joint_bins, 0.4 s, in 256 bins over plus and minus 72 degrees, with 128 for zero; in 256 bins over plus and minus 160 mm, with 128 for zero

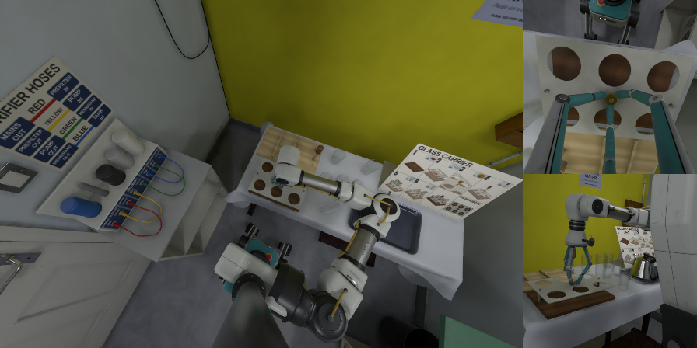R joints 90 17 -86 120 85 -95 29, 455 84 72, -1 0 -100, 28 96 0, 21, tips 0 -14 199, 15 9 199, -16 10 199. Torso joints 255. Base. Camera 135 23 994, 31 18 -93, 48 -88 0

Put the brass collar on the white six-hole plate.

135 127 136 128 138 122 129 47 128 121 128 133 131 128 123 131 128 128 128 128 128
